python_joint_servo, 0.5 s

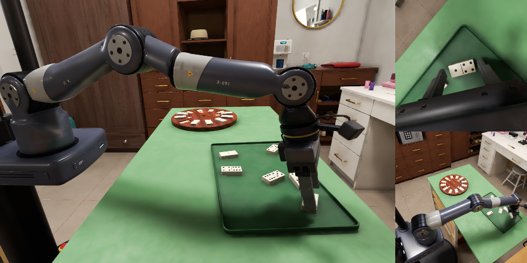R joints 13 79 18 -4 67 15, 779 -184 35, 25 -12 -96, -46 -89 -1, 64. Torso joints 505. Base. Camera 583 -564 316, -9 93 -35, 100 8 -4
arm.servo_j([0.233, 1.387, 0.319, -0.066, 1.164, 0.266])
arm.gripper.move(0.064)
torso.move(0.505)
base.move(0.000, 0.000, 0.000)

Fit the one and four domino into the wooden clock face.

arm.servo_j([0.233, 1.404, 0.320, -0.066, 1.146, 0.267])
